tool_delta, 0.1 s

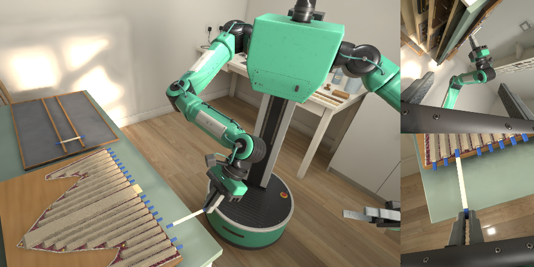R 68 553 425, -43 87 -26, -52 -1 86, 7. L 467 502 391, -97 8 22, -19 -82 -54, 110. Base. Camera 628, 5 57 82, 100 -8 0

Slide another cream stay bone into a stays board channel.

R494495509501500500493 L499500500500500500500 B500500500
